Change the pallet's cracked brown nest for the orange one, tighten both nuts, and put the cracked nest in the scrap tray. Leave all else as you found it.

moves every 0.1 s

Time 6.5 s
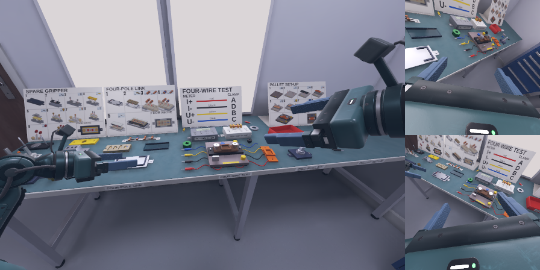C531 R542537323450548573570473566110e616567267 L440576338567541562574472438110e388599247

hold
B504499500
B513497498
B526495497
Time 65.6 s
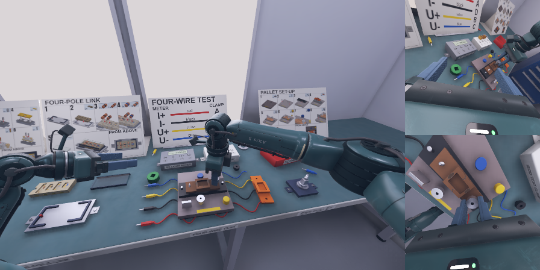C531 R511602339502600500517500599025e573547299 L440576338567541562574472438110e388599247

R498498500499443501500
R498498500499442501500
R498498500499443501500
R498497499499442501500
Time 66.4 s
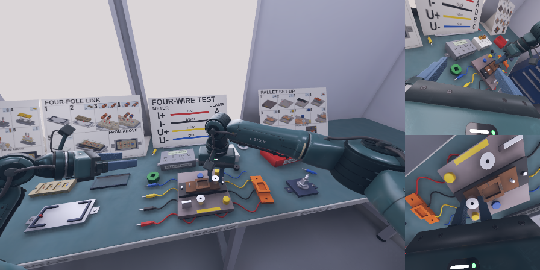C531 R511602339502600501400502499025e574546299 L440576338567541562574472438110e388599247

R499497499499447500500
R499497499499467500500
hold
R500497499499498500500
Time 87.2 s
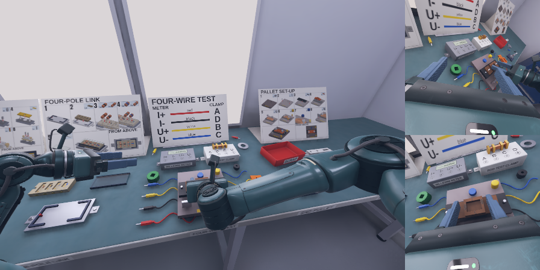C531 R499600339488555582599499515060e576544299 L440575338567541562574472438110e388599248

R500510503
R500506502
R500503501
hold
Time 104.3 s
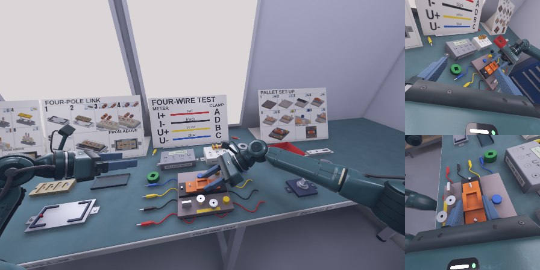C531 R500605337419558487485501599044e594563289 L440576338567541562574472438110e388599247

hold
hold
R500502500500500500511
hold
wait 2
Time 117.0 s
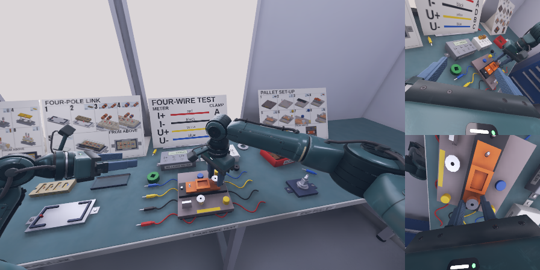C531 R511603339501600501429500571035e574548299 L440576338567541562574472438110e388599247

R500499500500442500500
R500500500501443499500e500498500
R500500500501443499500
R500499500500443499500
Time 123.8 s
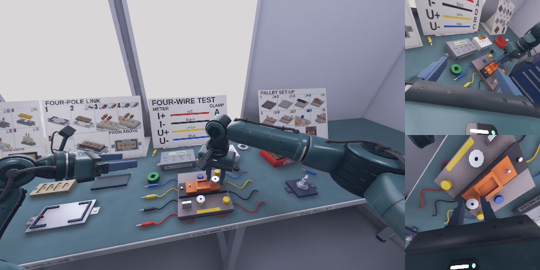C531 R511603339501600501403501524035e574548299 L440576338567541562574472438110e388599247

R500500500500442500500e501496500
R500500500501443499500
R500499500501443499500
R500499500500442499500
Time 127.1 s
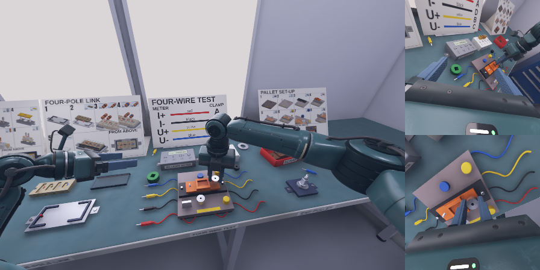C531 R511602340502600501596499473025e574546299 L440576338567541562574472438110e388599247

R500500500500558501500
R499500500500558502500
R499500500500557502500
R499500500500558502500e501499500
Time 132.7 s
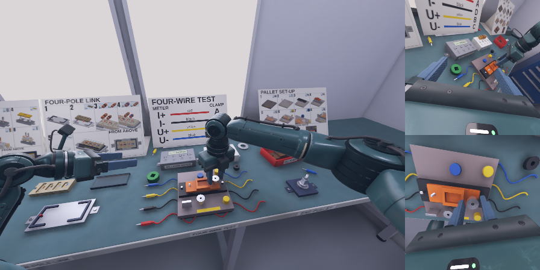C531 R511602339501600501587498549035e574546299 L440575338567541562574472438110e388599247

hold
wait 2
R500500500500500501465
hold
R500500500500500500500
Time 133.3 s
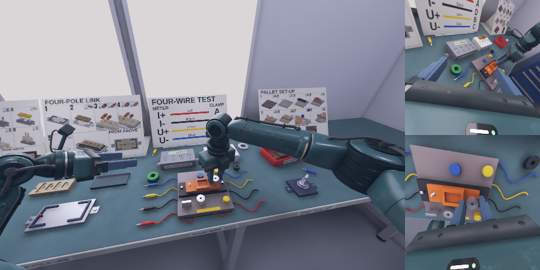C531 R511602339500600501587499549026e574546299 L440575338567541562574472438110e388599247

hold
hold
hold
R500500500500513500500e500497500
R500500500500536500500
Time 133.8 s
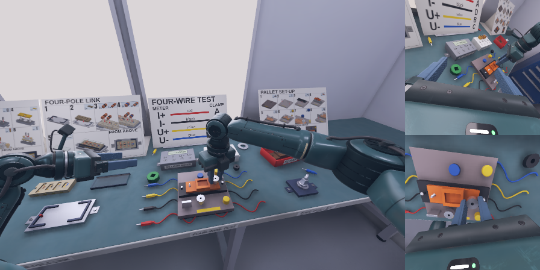C531 R511602339501600501591499542025e574546299 L440576338567541562574472438110e388599247

R500500500500551500500
R500500500500557501500e501498500
R500500500499558501500
R500500500499557501500
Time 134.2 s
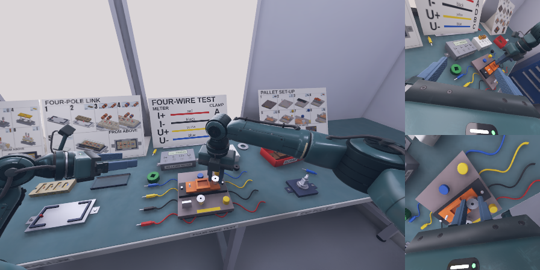C531 R511602339501600501593499462025e574545299 L440576338567541562574472438110e388599247

R500500500500557501500
R500500500500558501500
R500500500500557501500e501498500
R500500500500557502500
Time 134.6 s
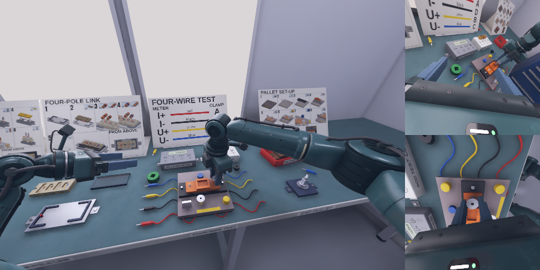C531 R511602339502600501530500405025e574545299 L440576338567541562574472438110e388599247

R500500500500557502500
R500500500500557501500
R500500500500557501500
R500500500500557501500e500500500
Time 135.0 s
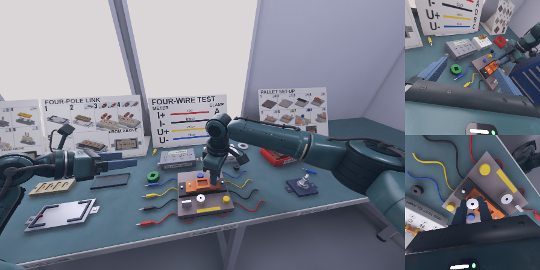C531 R511602339501600501447502415025e574547299 L440575338567541562574472438110e388599247

R500500501500557501500
R500500501500557501500e500500500
R500500501499558501500
R500500501500558502500e501501500
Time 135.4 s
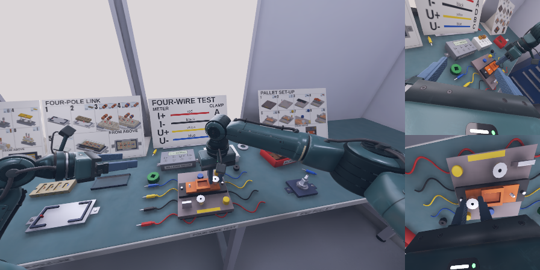C531 R511603339502600501401502486025e574547299 L440576338567541562574472438110e388599247

R500500501500558502500
R500500501500558502500
R500500501500557501500e500501500
R500500501500557501500
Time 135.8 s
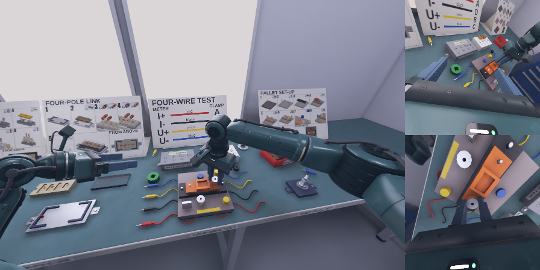C531 R511603339502600501426501567025e574548299 L440576338567541562574472438110e388599247

R500500501500558501500e501499500
R500500501500558501500
R500500501500544501500
R500500501501521501500
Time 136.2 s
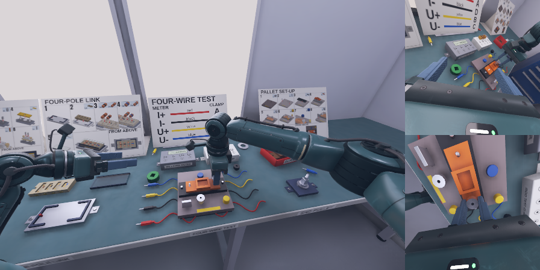C531 R511602339502600500496500600025e574547299 L440575338567541562574472438110e388599248

hold
hold
R500500501501500501510
hold
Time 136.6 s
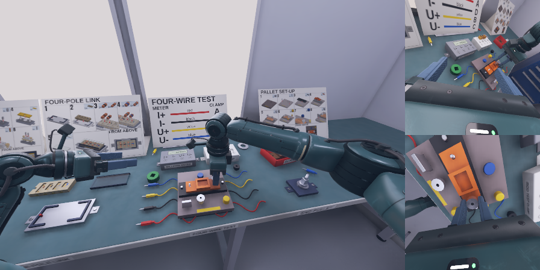C531 R511602340501600501501499600031e574548299 L440575338567541562574472438110e388599248

hold
R500500499500500500500
R500500499500496500500
R500500500500476500500
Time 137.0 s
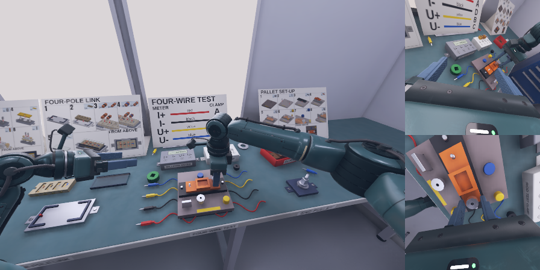C531 R511602339501600501498499600035e574548299 L440575338567541562574472438110e388599247

R500500500500454499500e499498500
R500500500501445499500
R500501500501443500500
R500501500500443499500e500499500
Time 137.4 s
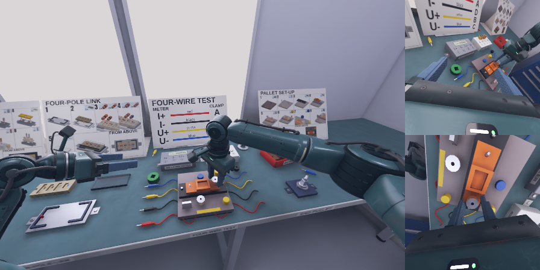C531 R511604339501600501429499571035e575549299 L440577338567541562574472438110e388599247

R500500500500442499500
R499499500500443499500e500495500
R500500500500443499500
R500500500500442499500
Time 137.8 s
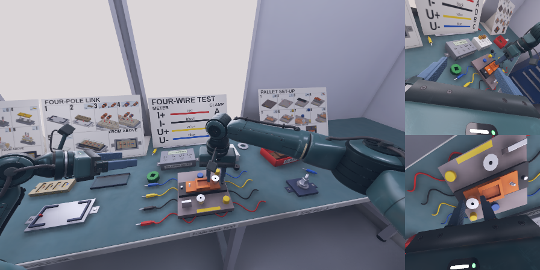C531 R511602340501600501400501491035e574546299 L440575338567541562574472438110e388599247

R500500500500442500500
R500500500500443500500e502497499
R500500500501444499500
R500500500501443499500
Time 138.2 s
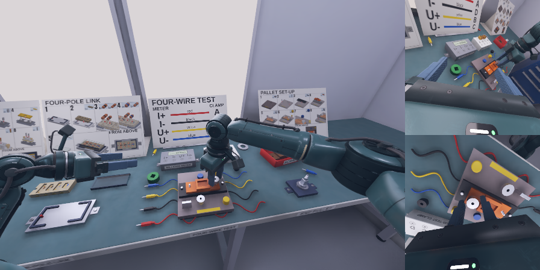C531 R511603340501600501443502418035e574547299 L440576338567541562574472438110e388599247

R500501500500443499500
R500499500500443499500e500497500
R500499500500443500500
R500500500500443500500
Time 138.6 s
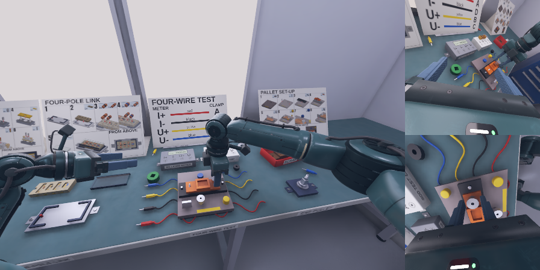C531 R511602339501600501525501403035e574546299 L440576338567541562574472438110e388599247

R500500500501442499500e500498500
R500500500501442499500
R500500500501443500500
R500501500500443500500e501498500
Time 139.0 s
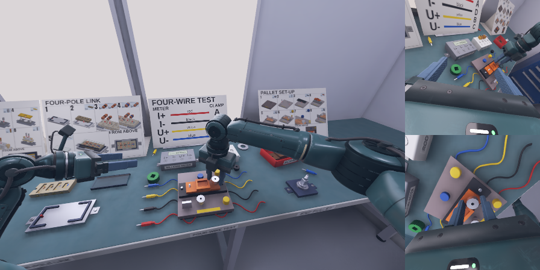C531 R511603339501600501591500458035e574547299 L440576338567541562574472438110e388599247

R500500500500443499500
R500499500501442499500
R500499500501446500500
R500500500500467500500
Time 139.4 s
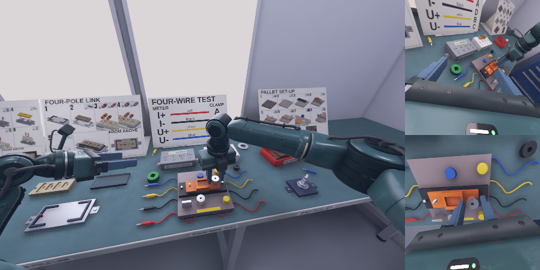C531 R511602339501600501591499541035e574546299 L440575338567541562574472438110e388599247

R500500500500489500500
hold
hold
R500501500500500500465
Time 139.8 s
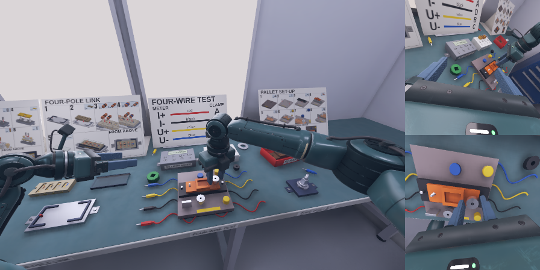C531 R511602339501600501587499549035e575546299 L440575338567541562574472438110e388599247

hold
R500500500
hold
hold
hold
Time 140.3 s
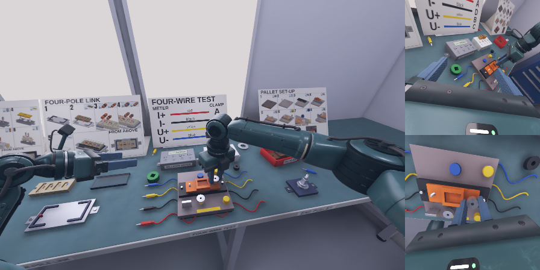C531 R511602339501600501587499550026e574546299 L440575338567541562574472438110e388599247

R500500500500514500500e500497500
R500500500500537500500
R500500500499553500500
R500500500499558501500e500500500
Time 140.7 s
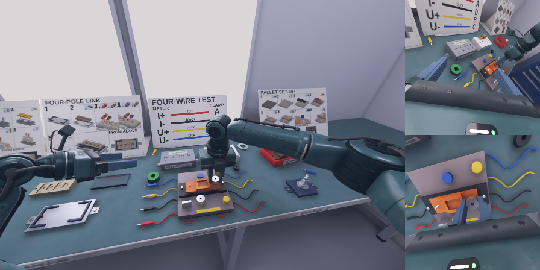C531 R511603339501600501600499504025e574546299 L440576338567541562574472438110e388599247

R500500500500559501500
R500500500500558501500
R500500500500558501500e501499500
R500500500500559502500
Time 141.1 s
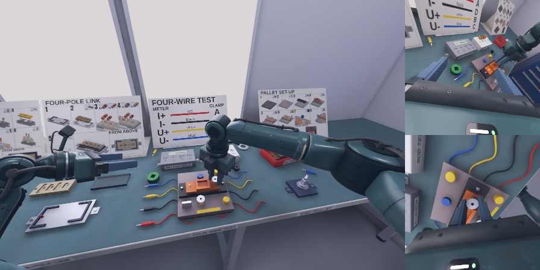C531 R511603339502600501566500425025e574546299 L440576338567541562574472438110e388599247

R500500500500559502500
R500500500500558502500
R500500500500558501500e502500499
R500500500500559501500
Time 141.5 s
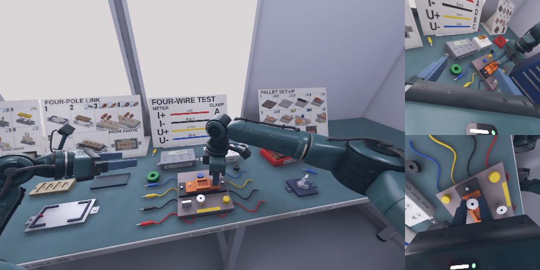C531 R511603339501600501483501401025e574547299 L440576338567541562574472438110e388599247

R500500500500558501500
R500500501500558501500e501499500
R500500500500559501500
R500500501500558501500
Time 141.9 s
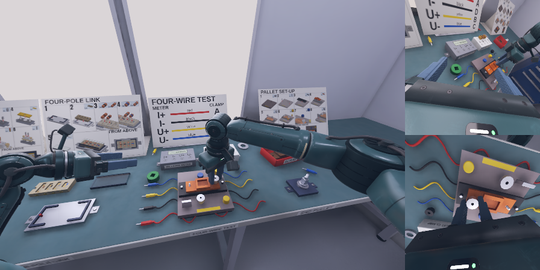C531 R511602339502600501413502451025e574546299 L440575338567541562574472438110e388599248

R500500500500559502500
R500500501500559502500
R500500501499559502500e502500499
R500500501500558502500
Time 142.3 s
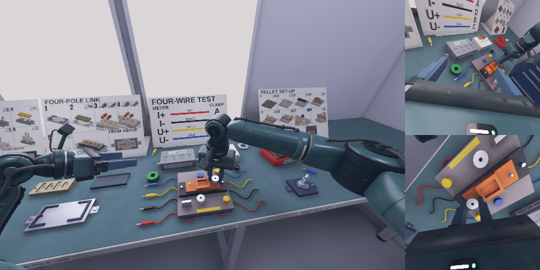C531 R511603339502600501407501537026e574547299 L440576338567541562574472438110e388599247

R500500501500556501500
R500500501500551501500
R500500501500545501500e501498500
R500500500500537501500
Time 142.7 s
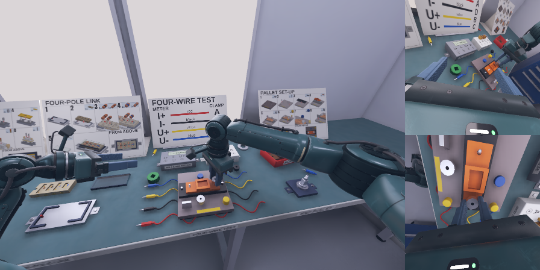C531 R511603339501600501457500590026e574548299 L440576338567541562574472438110e388599247

R500500500500526501500
R500500500501513500500
hold
R500500500500501500500
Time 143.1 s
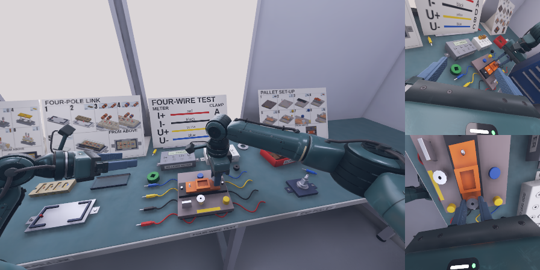C531 R511603339501600501480499598026e574548299 L440576338567541562574472438110e388599247

hold
hold
R500500500500500500516
hold
hold
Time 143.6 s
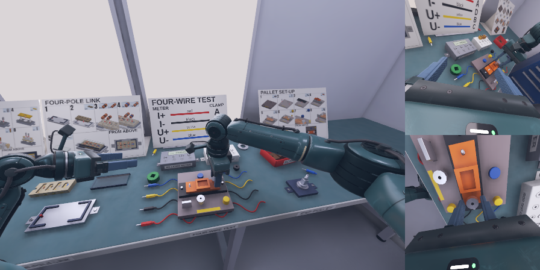C531 R511603339501600501480499598040e574548299 L440576338567541562574472438110e388599247

hold
R500497500
R500490500
R499484500500496500500
